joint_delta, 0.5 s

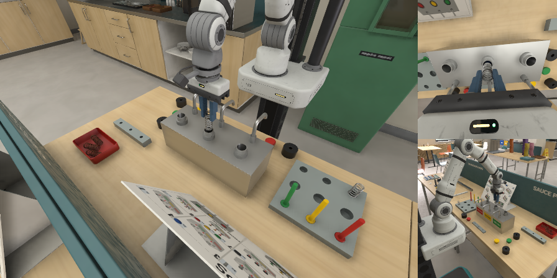R joints -4 26 110 0 45 4, 553 31 214, 0 0 -100, 0 -100 0, 23. Torso joints 580. Base. Camera 903 322 556, -55 -46 -70, -63 78 -2

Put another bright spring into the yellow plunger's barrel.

R503512503500485497492
